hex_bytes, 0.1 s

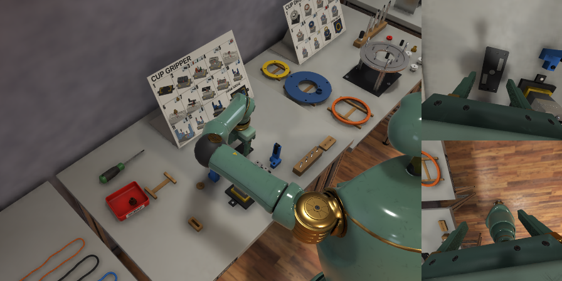R 756 952 880, 0 100 0, 82 0 -57, 110. L 98 1136 932, 0 100 0, 71 0 -71, 68. Base. Camera 1184, 0 76 65, 100 0 0

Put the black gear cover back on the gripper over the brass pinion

80080080080080080000080B7FE8298008008006E0800800800
